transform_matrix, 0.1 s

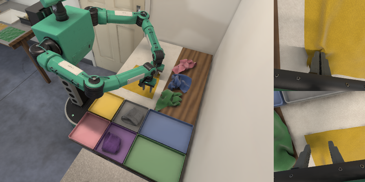R 652 9 80, 0 0 -100, -100 0 0, 44. L 643 219 30, -1 0 -100, -100 0 1, 2. Base. Camera 894 -695 1013, -26 56 -79, 91 42 0
right matrix: -0.002 -1.000 0.002 0.652 -1.000 0.002 0.000 0.009 0.000 -0.002 -1.000 0.080; gripper: 0.044
left matrix: -0.002 -1.000 -0.010 0.643 -1.000 0.002 0.002 0.219 -0.002 0.010 -1.000 0.030; gripper: 0.002
base: 0.000 0.000 0.000

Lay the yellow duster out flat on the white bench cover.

right matrix: -0.002 -1.000 0.003 0.652 -1.000 0.002 0.000 0.009 0.000 -0.003 -1.000 0.080
left matrix: -0.002 -1.000 -0.009 0.641 -1.000 0.002 0.002 0.215 -0.002 0.009 -1.000 0.020; gripper: 0.005
